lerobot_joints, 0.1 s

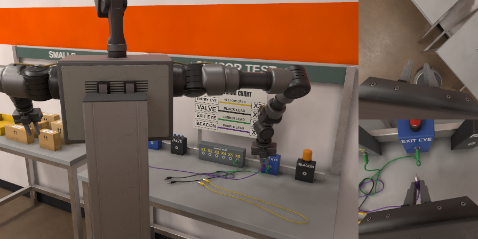R joints 62 93 -109 105 -28 -22 118, 308 -652 103, 28 -20 -94, -44 -90 6, 11. L joints 106 75 -116 131 -64 -17 -39, 425 419 261, 34 -6 -94, -1 -100 6, 28. Torso joints 920. Base. Camera -1068 -71 760, 95 -12 -29, -12 -99 1
{"right_j1.pos": 62.3, "right_j2.pos": 93.3, "right_j3.pos": -109.2, "right_j4.pos": 104.5, "right_j5.pos": -28.1, "right_j6.pos": -22.2, "right_j7.pos": 118.5, "right_grip.pos": 10, "left_j1.pos": 106.1, "left_j2.pos": 75.4, "left_j3.pos": -116.1, "left_j4.pos": 130.8, "left_j5.pos": -64.4, "left_j6.pos": -17.4, "left_j7.pos": -38.7, "left_grip.pos": 25, "t1.pos": 920.0, "forward.pos": 0.0, "left.pos": 0.0, "turn_left.pos": 0.0}

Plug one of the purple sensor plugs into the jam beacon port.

{"right_j1.pos": 60.0, "right_j2.pos": 95.3, "right_j3.pos": -110.6, "right_j4.pos": 96.8, "right_j5.pos": -22.7, "right_j6.pos": -13.8, "right_j7.pos": 119.9, "right_grip.pos": 0, "left_j1.pos": 106.0, "left_j2.pos": 75.3, "left_j3.pos": -116.1, "left_j4.pos": 130.6, "left_j5.pos": -64.3, "left_j6.pos": -17.4, "left_j7.pos": -38.7, "left_grip.pos": 25, "t1.pos": 919.9, "forward.pos": 0.1, "left.pos": 0.0, "turn_left.pos": 0.0}
